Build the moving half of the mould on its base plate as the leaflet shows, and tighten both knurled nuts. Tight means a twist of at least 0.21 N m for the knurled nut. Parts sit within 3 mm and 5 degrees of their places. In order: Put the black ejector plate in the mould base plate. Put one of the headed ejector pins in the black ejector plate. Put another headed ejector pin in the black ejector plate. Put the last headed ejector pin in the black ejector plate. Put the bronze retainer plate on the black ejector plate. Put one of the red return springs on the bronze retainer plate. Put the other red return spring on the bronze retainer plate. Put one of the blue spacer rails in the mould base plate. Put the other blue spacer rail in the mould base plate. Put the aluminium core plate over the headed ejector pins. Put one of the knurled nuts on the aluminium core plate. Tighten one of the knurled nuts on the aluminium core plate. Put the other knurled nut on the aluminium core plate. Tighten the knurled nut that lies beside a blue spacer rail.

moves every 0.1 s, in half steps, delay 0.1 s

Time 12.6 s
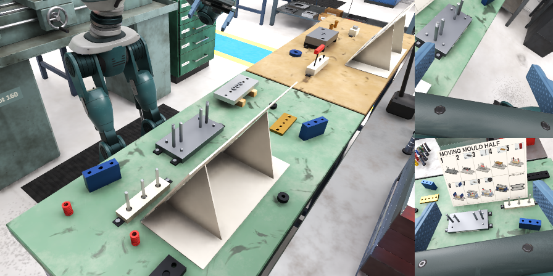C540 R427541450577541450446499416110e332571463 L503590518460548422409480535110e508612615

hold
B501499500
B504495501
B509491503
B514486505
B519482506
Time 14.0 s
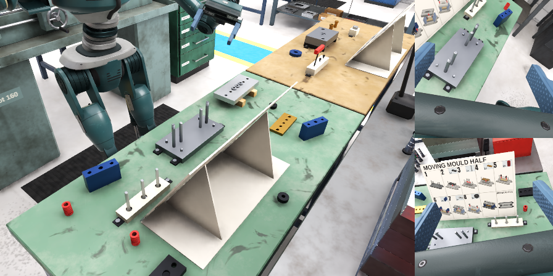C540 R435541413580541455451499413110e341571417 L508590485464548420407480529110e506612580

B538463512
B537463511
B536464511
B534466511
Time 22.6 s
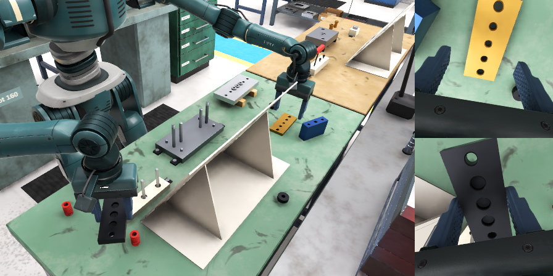C540 R461637359500600499403500475050e386593364 L576648474500600500418500557076e523593527

R513488581502442500500
R523488580502444500500
R529488577500444500500
R534488574500444500500e546490501
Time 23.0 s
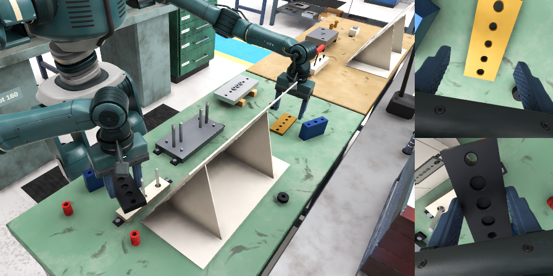C540 R465635377500600500422500437050e392594365 L576648474500600500418500557076e523593527

R538490572500444500500e554486502
R540490570500444500500e559494509
R542492573500442500500e563490509
R545490569500444500500e565480509
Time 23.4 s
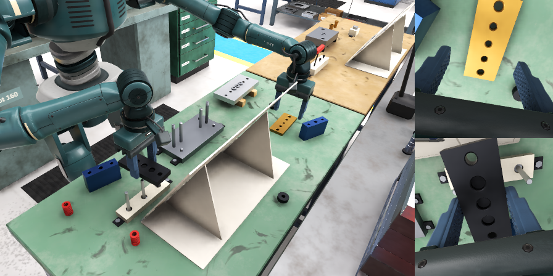C540 R473634392500600500456500410050e404592366 L576649474500600500418500557076e523593527

R547490567500444500500e566484516
R547490569500444500500e567492524
R545492569500444500500e565494527
R545490567500444500500e564492531
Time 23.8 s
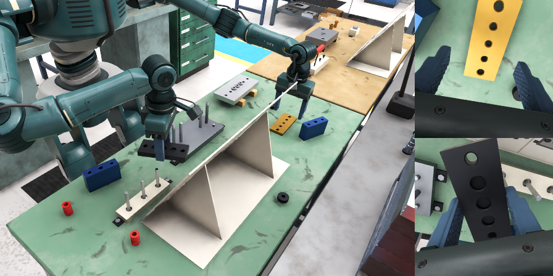C540 R483633407500600500497500400050e419590371 L576648474500600500418500557076e523593527

R545490567500444500500e562490533
R545492569500444500500e561488537
R547490569500444500500
R545490569500444500500
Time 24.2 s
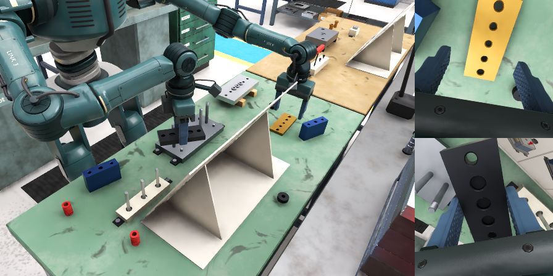C540 R493632421499600500539500408050e432587379 L576648474500600500418500557076e523593527

R545490567500444500500
R547490569500446498500
R550490574502452498500
R548490576500460500500
